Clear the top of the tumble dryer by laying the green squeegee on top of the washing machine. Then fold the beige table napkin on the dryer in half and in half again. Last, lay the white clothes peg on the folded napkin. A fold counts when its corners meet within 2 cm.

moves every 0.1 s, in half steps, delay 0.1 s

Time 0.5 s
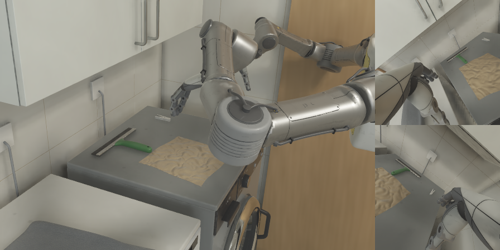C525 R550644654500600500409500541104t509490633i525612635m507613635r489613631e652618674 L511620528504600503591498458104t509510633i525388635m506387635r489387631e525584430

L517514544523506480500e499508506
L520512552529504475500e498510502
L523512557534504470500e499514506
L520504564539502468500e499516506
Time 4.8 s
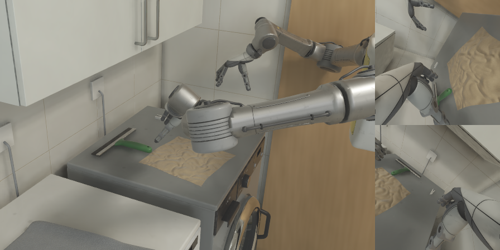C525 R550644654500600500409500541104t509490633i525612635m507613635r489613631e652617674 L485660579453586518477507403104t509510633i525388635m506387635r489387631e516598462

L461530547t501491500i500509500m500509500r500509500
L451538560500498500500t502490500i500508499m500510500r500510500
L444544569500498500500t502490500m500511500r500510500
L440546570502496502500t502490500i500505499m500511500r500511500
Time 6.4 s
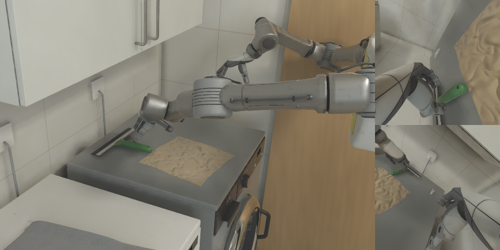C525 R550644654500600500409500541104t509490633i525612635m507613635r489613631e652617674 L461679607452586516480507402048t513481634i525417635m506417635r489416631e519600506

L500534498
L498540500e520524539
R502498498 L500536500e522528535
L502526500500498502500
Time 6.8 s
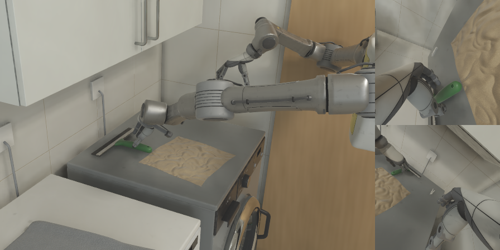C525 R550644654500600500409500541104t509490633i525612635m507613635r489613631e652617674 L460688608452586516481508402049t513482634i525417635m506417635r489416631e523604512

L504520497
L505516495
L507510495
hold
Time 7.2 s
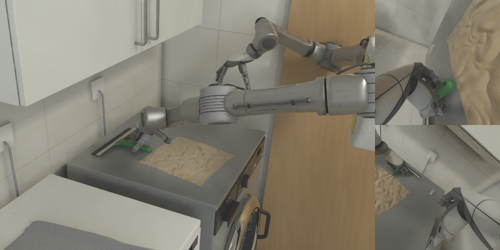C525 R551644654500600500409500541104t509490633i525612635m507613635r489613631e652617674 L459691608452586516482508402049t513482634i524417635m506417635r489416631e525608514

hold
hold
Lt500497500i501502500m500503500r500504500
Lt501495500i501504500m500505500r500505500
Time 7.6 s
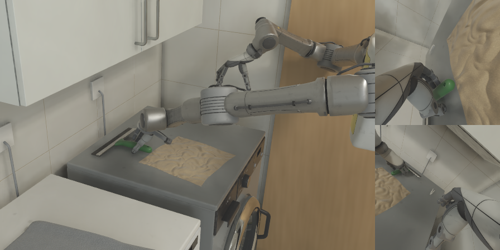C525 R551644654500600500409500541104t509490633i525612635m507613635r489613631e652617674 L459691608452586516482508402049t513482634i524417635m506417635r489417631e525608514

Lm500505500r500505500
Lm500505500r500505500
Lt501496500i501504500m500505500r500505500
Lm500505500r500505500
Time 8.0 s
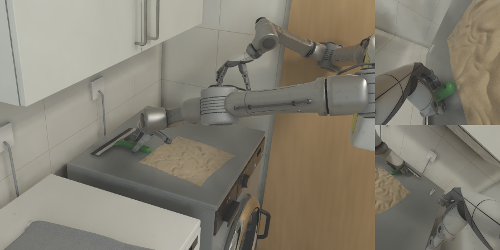C525 R551644654500600500409500541104t509490633i525612635m507613635r489613631e652617674 L459691609452586516482508402041t514478634i524418635m506424635r489423631e525608514

Lt501496500i501504500m500505500r500505500
Lt501496500m500505500r500505500
Lm500501500r500505500
Lt500501500i501504500r500505500
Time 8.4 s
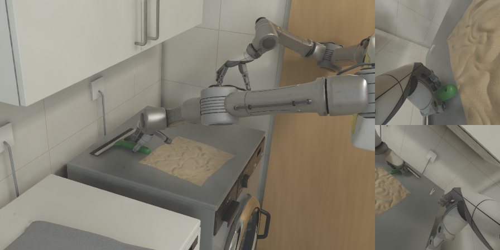C525 R551644654500600500409500541104t509490633i525612635m507613635r489613631e652617674 L459691609452586516482508402038t514477634i524418635m506428636r489430631e525608514

Lr500505500
Li501505500r500505500
Lr500500499
Li501505500r500499500
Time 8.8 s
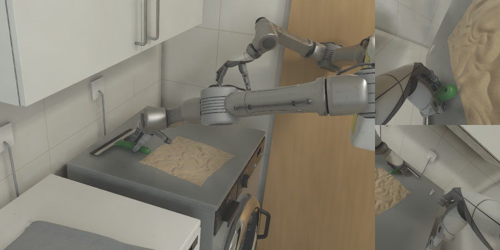C525 R551644654500600500409500541104t509490633i525612635m507613635r489613631e652617674 L459691609452586517482508402039t514478634i524419636m506427636r489434632e525608514

hold
Lt500499500i501506500
hold
hold
Li501507499
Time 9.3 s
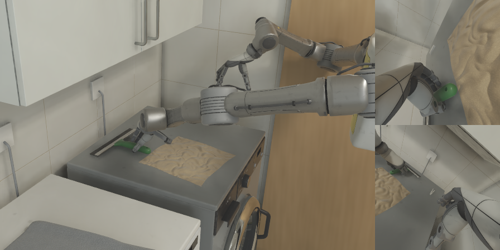C525 R551644654500600500409500541104t509490633i525612635m507613635r489613631e652617674 L459691609452586517482509402038t514478634i524420636m506427636r489432632e525608514

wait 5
Lt500498500i500502500m500501500r500498500
Lt502482496i500511498m500506498
Lt504465489i499521495m500511496
Lt505457482i498528491m500515494r500501499
Lt503465484i499519493m499520491r500502499
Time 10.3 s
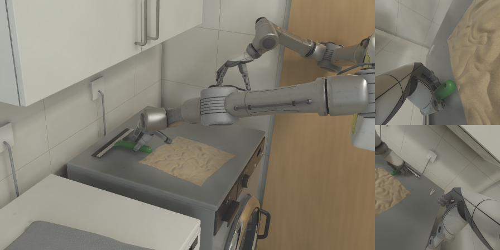C525 R551644654500600500409500541104t509490633i525612635m507613635r489613631e652617674 L460691609452586517482509402024t516467632i524428634m507425636r489430632e525608514

Lt503465484i499522492m499524490r500507498
Lt503465484i499522493
Lt503465484
L505504491t503464483i498520493
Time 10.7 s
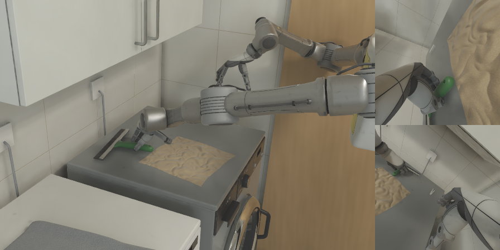C525 R551644654500600500409500541104t509490633i525612635m507613635r489613631e652617674 L459691609452586516482508402024t516467633i524429634m506426636r489432631e525608514

Lt503464483
Lt503464483
Lt502464483i499520493
Lt502464483
Lt502464483
Lt502464483
Lt502464484
L505492491t501464484
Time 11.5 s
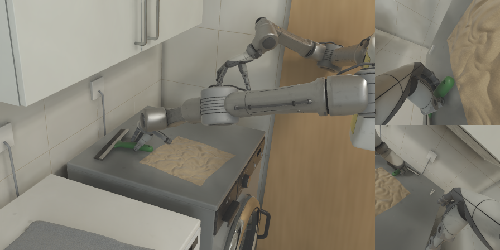C525 R551644654500600500409500541104t509490633i525612635m507613635r489613631e652617674 L459691609452586516482508402024t516467633i524429634m506427636r489432631e525608514

L505472491t501464484
L506450487t501463483
L517436477t500470488i499515495m499521491
L524436470t499474490i499513496m499520491r500499501
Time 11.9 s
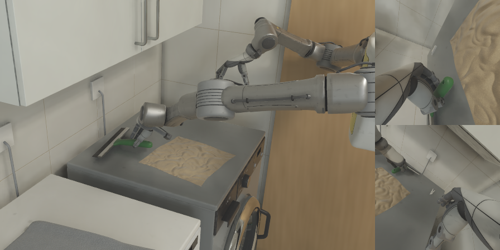C525 R550644655500600500409500541104t509490633i525612635m507613635r489613631e652617674 L459683607452586515482507402024t516468633i524429634m506427636r489437630e520601508

L525446468t499469487i499515495m500521490r500498501
L518462475t500465485i498517494m500522490
L512482486t500463484i498518494r500498500
Lt500464484m499523490r500500499
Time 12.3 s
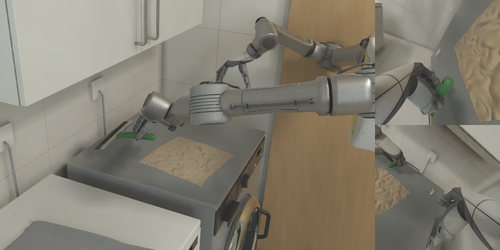C525 R550644654500600500409500541104t509490633i525612635m507613635r489613631e652617674 L463676603452586515482507402024t516468633i524429634m506427636r489434631e517600497

Lt500464484r500502499
Lt500464484r500504499
Lt500464484
Lt500464484m498523489r500501500
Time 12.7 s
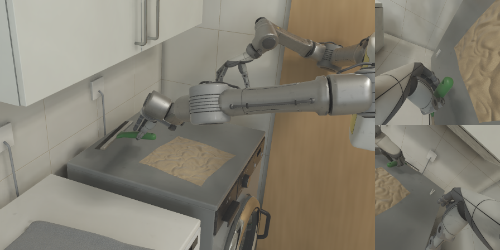C525 R550644654500600500409500541104t509490633i525612635m507613635r489613631e652617674 L463676603452586515482507402024t516468633i524429634m508427636r489438629e517600497

L505496495t500464484r500497501
L505498495t500464484r500496501
Lt500464484
L503498495t500464484r500502500
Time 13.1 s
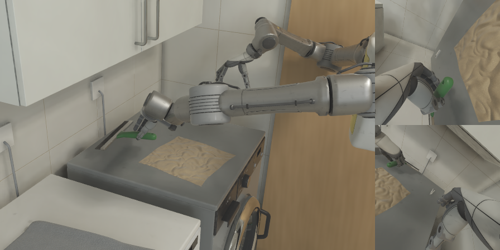C525 R550644654500600500409500541104t509490633i525612635m507613635r489613631e652617674 L463676602452586515482507402024t516468633i524429634m507427636r489435630e517600497

Lt499464484r500504499
L503496493t499464484r500503499
L498498484500492500500t499464484r500497501
L491498469500484500500t499464484
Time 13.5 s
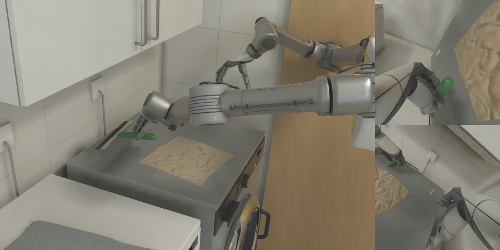C525 R550644654500600500409500541104t509490633i525612635m507613635r489613631e652617674 L462675601452586514484507402024t516468633i524429634m507427636r489437630e517601495

L484498452500474502500t499464484
L476496439500466502500t499464484r500501500
L473496429500460502500t499464484i499517494
L471494430501460504500t499464484
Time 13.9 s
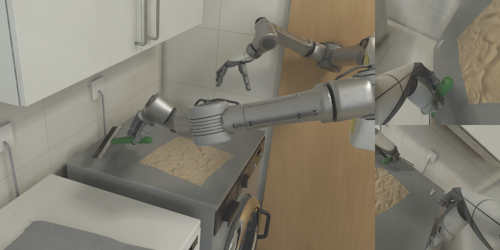C525 R550644654500600500409500541104t509490633i525612635m507613635r489613631e652617674 L458675590450586503506507400024t516468633i525429634m507427636r489435631e518610485

L471496430499460504500t499464484r500498500
L471496430499460504500t498464484m499524488r500497501
L471496430499460504500t498464484r500499500
L469496430498460502500t498464484i497516495r500503499e504512485
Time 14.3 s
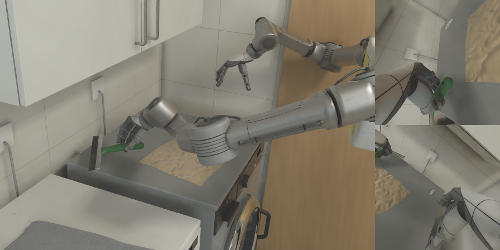C525 R550644654500600500409500541104t509490633i525612635m507613635r489613631e652617674 L451675575449585488534507406024t516468633i526430634m508427636r489433631e520617478

L469498430498460502500t498464484r500503499e502508490
L469496430499460504500t498464484
L471498430499460504500t498464484r500499500
L471496430498460502500t498464484r500498501
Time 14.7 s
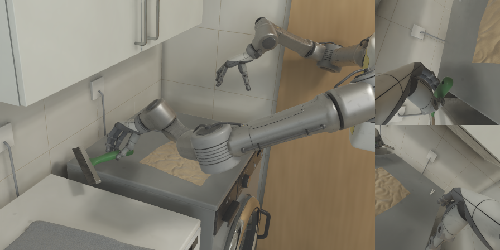C525 R550644654500600500409500541104t509490633i525612635m507613635r489613631e652617674 L445675560453584473559507420024t516468633i524429634m508427636r489436630e521619474

L469496430498460502500t498464484r500498500
L469496430498462502500t498464484r500501500
L469496430498462502500t498464484e499500508
L469496428498460502500t498464484r500503499e498496512
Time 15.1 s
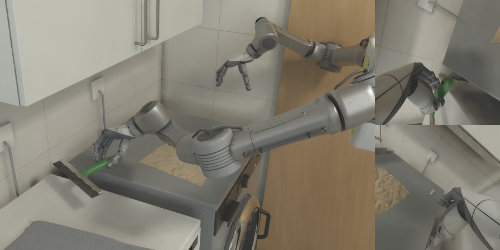C525 R550644654500600500409500541104t509490633i525612635m507613635r489613631e652617674 L438674546462584461579507439024t516468633i524429634m508427636r489436631e521620473

L469498430498460502500t498464484r500498500
L469504434496462503500t498464484
L475516443496472503500t498464484r500499500
L480532452498482502500t498464484r500504499
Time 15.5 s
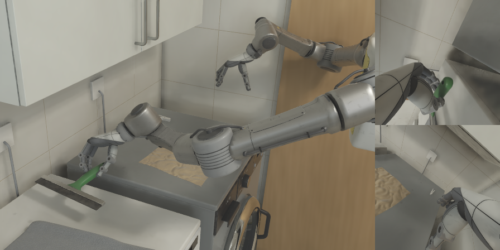C525 R550644654500600500409500541104t509490633i525612635m507613635r489613631e652617674 L432676532472583451592508461024t516468633i524429635m508427636r489434630e521620475

L486546464t498464484i499516495
L492550473t498464484m497524488r500502500
L497542482t498464484r500496501
L500532490t498464484r500494502
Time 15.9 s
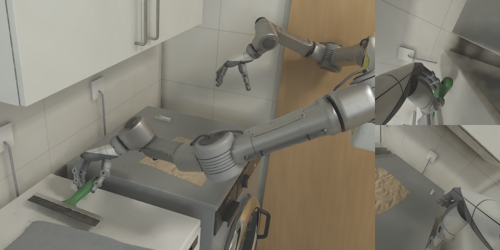C525 R550644654500600500409500541104t509490633i525612635m507613635r489613631e652617674 L429686526474583450593508464022t516468633i525429635m506429635r489436630e523625476

L502522498t498464484r500496501
L502520498500498500500t498464484m500521490r500503499
L502512498t498464484r500505498
Lt498464484
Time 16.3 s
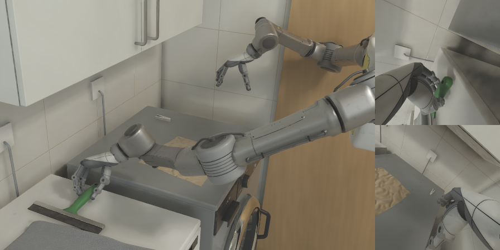C525 R550644654500600500409500541104t509490633i525612635m507613635r489613631e652617674 L429690526473582450593509465023t516468633i525430635m507429634r489437630e525627478

Lt498463483r500499500
Lt498463484
Rt500501500i500499500m500498500r500498500 Lt498472489i498512496m499516493r500499501
Rt501505501i500495501m500495500r500495500 Lt499490497i499504499m500506498r500501500
Rt501508500i500492500m500492500r500492500 L502498498t500501500i500499500m501500500
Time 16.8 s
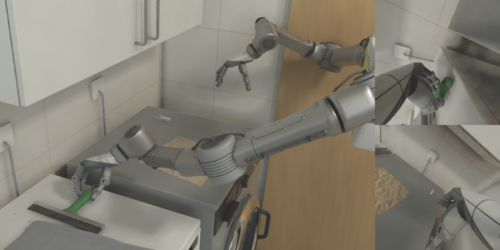C525 R550644654500600500409500541102t509492633i525610635m507610635r489611631e652617674 L429690526473582450593509465023t515469633i525429635m506429634r489436630e525627478

Rt502510500i500490500m500490500r500490500 L502496498m500499500r500500499
Rt502510500i500490500m500489500r500490500 L502494498i500499500
Rt502510500i500490500m500489500r500490500 L502492498t500500499i500499500m500499500r500498500
Rt502510500i500490500m500489500r500489500 L502490498t500502500i500497500m500497500r500497500
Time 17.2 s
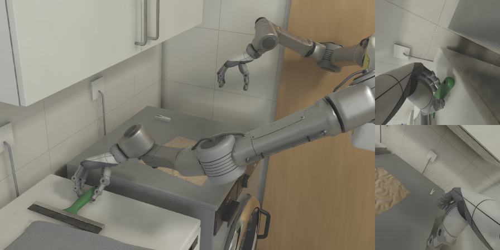C525 R550644654500600500409500541076t511505634i525596636m506597635r489598631e652617674 L429689526474583450593508465027t515471633i525427635m507428634r489436629e524627478

Rt502510500i500490500m500490500r500489500 L504472497t499508500i500493500m500493500r500490501e491484495
Rt502511500i500490500m500490500r500489500 L508452497t499508501i500492500m500492501r500487501e487474484
Rt502511501i500489500m500489500r500490500 L514436498i500495500m500495501r500488501
Rt502510501i500493500m500490500r500494500 L527436504502502498500r500493501
